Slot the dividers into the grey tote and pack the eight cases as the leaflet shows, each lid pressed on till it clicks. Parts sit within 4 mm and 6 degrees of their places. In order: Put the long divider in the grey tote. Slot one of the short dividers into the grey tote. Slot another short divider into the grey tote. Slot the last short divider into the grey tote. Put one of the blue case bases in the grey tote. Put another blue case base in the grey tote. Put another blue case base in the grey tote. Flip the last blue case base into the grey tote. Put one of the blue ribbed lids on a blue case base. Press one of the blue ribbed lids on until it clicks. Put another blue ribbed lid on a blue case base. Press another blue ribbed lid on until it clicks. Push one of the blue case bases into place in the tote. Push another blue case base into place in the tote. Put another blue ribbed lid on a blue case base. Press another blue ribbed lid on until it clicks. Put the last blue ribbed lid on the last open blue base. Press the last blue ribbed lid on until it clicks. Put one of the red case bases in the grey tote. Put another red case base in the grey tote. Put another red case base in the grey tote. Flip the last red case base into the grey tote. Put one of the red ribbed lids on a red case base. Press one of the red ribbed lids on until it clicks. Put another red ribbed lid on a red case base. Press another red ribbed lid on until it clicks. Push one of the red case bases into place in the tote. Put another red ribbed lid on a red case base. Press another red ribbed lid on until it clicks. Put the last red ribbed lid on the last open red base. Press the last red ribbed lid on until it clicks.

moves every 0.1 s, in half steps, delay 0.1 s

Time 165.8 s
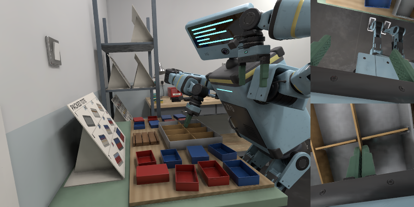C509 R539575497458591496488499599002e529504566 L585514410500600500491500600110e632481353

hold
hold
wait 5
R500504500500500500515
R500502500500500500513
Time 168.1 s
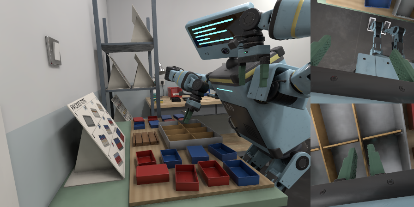C509 R539568498458591496488499599021e530500568 L585514410500600500491500600110e632481353

hold
R500498500500500500496
hold
hold
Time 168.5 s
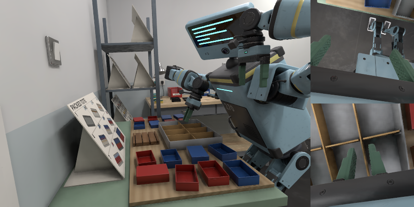C509 R539567497458591496488499599024e530499568 L585514410500600500491500600110e632481353

hold
hold
R497496500 L500496500
R497482500e496518505 L500484500e495492496
R500466500e493526508 L503468500e494478495
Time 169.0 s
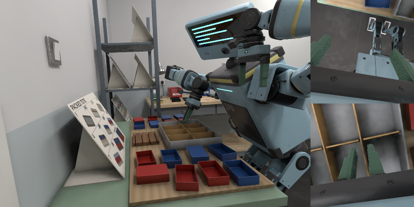C509 R539566497458591496488499599020e530499568 L585513410500600500491500600110e632481353

R498454501500500503500e498516507 L503456500500500503500e499464498
R498446501e501506504 L503446500e503454500
R500450500e505494504 L503452500e504452502
R500458500e510484503 L500460500e506454501
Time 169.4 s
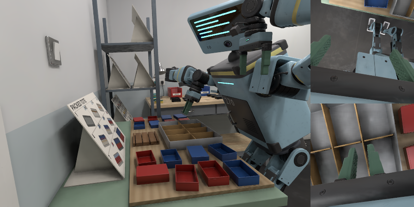C509 R539555498457590496488499599020e530503570 L586502411498600500491500600110e632474353

R500458500e510482503 L500460500500500500500e507454502
R500462500e512482503 L500462500e508454501
R500464500e515482504 L503462500e510452503
R500464500e516482505 L502462499e511450502
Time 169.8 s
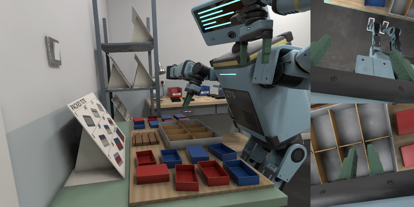C509 R539546497457590496488499599020e532499571 L586494411498600500491500600110e633464353

R500464500e519484506 L500464500e511450505
R502470499e522492506 L497470500e508450504
R500484500e526500508 L494480499500500497500e507452502
R500500500500500497500e519516506 L494494499e500472503
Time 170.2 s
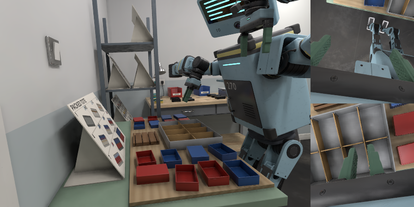C509 R539538497457590496488499599020e536496572 L586486411499600500491500600110e635453354

R500508500e506520501 L496504501
hold
hold
hold
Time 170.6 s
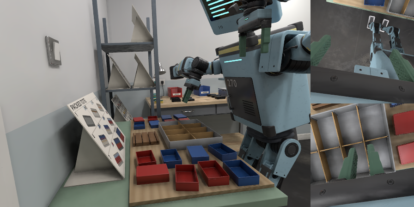C509 R539539497458591496488499599020e539498573 L585487411500600500491500600110e635449354

L500498500500500500500
hold
hold
hold
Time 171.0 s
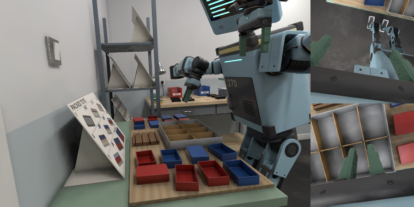C509 R539539497458591496488499599020e539498573 L585487411500600500491500600110e635449354

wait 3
L498498497501496502500
L494500492504492502500
L492500489505488504500
L488500484507486502500e510516493
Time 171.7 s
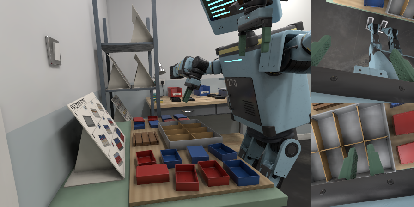C509 R539539497458591496488499599020e539498573 L584487410499600501488499599110e635450354

L483502480510482503500e511518492
L481504477511478505500e509526486
L478504474511474505500e508532484
L475508469512470503500e508538484
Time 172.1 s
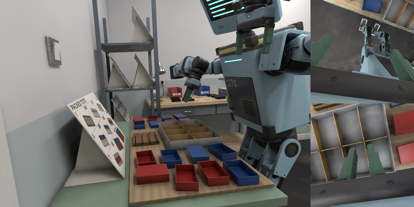C509 R539539497458591496488499599020e539498573 L581487406496600508475492596110e637455351

L472512466515468504500e507546482
L471514464517468503500e506548481
L467520462518466501500e500550483
L463526463517464500500e495556484
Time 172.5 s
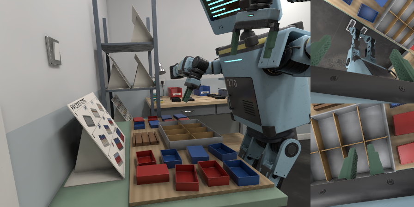C509 R539539497458591496488499599020e539498573 L575489398491598518453480586110e639465347

L461532464518464497500e491558484
L458538466519464496500e488560487
L456540470518464494500e482560489
L455550476519466491500e471564491
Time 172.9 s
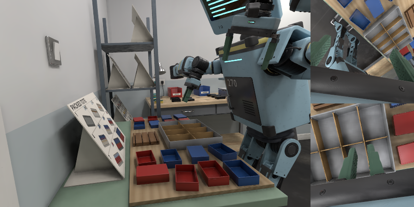C509 R539539497458590496488499599020e539498573 L566496390486595529431470566110e637477344

L451552481517466490500
L447556489513468488500e460558497
L446566497513470483500e450564499
L443562507511474485500e448552503
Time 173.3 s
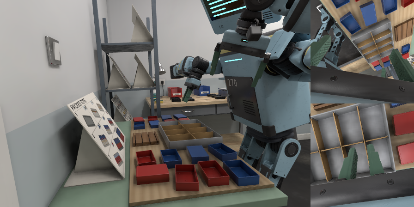C509 R539539497458591496488499599020e539498573 L556508386486592538414470542110e630491342

L443568514508476484500e445548506
L443560520504476485500e441540511
L444560526500478483500e439534515
L446558532498480484500e437524519
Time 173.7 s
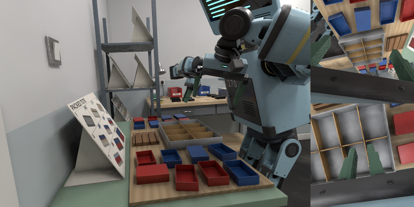C509 R539539497458590496488499599020e539497573 L542524389491591541404481521110e613503345

L449560535495482484500e435522520
L450554537491484484500e435516523
L453550537488486487500e436508524
L457544536486486491500e440502524
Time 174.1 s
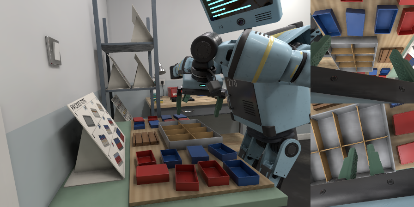C509 R539539497458591496488499599020e539498573 L532535396497593537401493510110e602507349

L462540535484488492500e442498525
L464534531482490493500e446494527
L464528526482490496500e450490527
L469528522482490496500e454488526
